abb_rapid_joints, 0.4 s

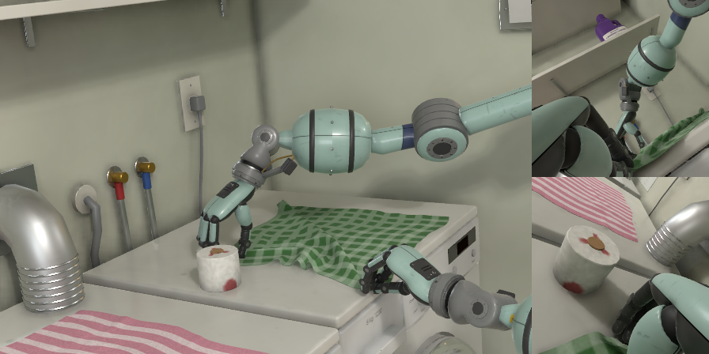R joints 64 31 -22 35 55 -64 -37, 734 -443 15, 1 0 -100, 95 32 1, 26, tips 14 25 124, 21 66 125, 4 65 125, -12 66 122. L joints 35 10 -63 85 10 2 25, 533 -197 12, 43 -73 -54, -26 47 -84, 0, tips 14 -41 125, 21 -49 125, 5 -49 126, -12 -47 122. Torso joints 376. Camera 893 966 501, -16 -96 -24, -98 19 -10
T_ROB_R: MoveAbsJ [63.6,31.2,-22.5,34.6,55.3,-64.1,-36.7], vmax, fine, tool0;
T_ROB_R: g_MoveTo 25.8;
T_ROB_R: Set_thumb [14.2,24.9,124.0];
T_ROB_R: Set_index [20.9,66.4,125.3];
T_ROB_R: Set_middle [3.7,64.9,125.3];
T_ROB_R: Set_ring [-12.3,65.9,121.8];
T_ROB_L: MoveAbsJ [34.8,10.3,-63.0,85.0,9.6,1.8,24.6], vmax, fine, tool0;
T_ROB_L: g_MoveTo 0.0;
T_ROB_L: Set_thumb [13.8,-41.4,124.8];
T_ROB_L: Set_index [21.2,-48.9,125.2];
T_ROB_L: Set_middle [4.9,-49.0,125.9];
T_ROB_L: Set_ring [-12.4,-47.2,121.8];
Set_torso [375.9];

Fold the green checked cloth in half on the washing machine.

T_ROB_R: MoveAbsJ [62.3,31.8,-22.1,36.0,55.6,-64.1,-36.4], vmax, fine, tool0;
T_ROB_R: g_MoveTo 14.5;
T_ROB_R: Set_thumb [15.4,29.6,123.9];
T_ROB_R: Set_index [20.9,58.7,125.3];
T_ROB_R: Set_middle [3.7,57.3,125.4];
T_ROB_R: Set_ring [-12.3,57.3,121.8];
T_ROB_L: MoveAbsJ [34.9,10.2,-63.1,84.7,9.6,1.9,24.7], vmax, fine, tool0;
T_ROB_L: Set_thumb [20.1,-78.9,103.8];
T_ROB_L: Set_index [18.2,-26.0,113.6];
T_ROB_L: Set_middle [5.0,-37.7,119.4];
T_ROB_L: Set_ring [-12.5,-47.2,121.8];
